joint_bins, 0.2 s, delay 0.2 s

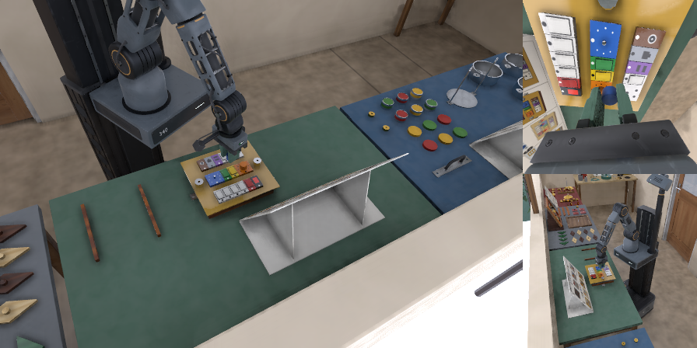R joints 0 23 127 1 30 97, 418 3 124, 0 1 -100, -99 13 0, 22. Torso joints 568. Base. Camera 878 -543 919, -33 53 -78, 80 59 6

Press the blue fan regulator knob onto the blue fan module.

137 132 128 128 124 119 37 128 128 128 128
